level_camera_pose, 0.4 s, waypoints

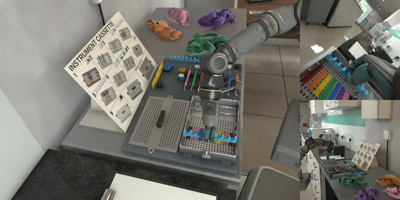R 122 581 465, 0 100 0, -28 0 -96, 7, tips 12 30 104, 17 49 105, 3 50 105. Base. Camera 642, -7 67 74, 99 11 0
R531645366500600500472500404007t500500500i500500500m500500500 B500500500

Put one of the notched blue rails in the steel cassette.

R531648367500600500472500404000t501517494i499488496m500494498
